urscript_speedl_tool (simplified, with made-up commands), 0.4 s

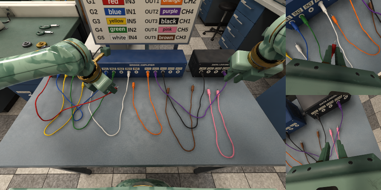R 320 317 310, 8 94 33, 97 0 -23, 23. L -123 383 315, 27 93 26, 70 0 -72, 12. Base. Head 0 53. Camera 470, 0 80 60, 100 0 0

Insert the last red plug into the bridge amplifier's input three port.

right: speedl(in_tool([0.000, 0.000, 0.000, 0.00, 0.00, 0.00]), a=5)
right: rq_move(203)
left: speedl(in_tool([0.072, -0.045, 0.021, 0.26, -0.03, -0.66]), a=5)
left: rq_move(255)
set_base([0.000, 0.000, 0.000])
set_head([0.00, 0.00])
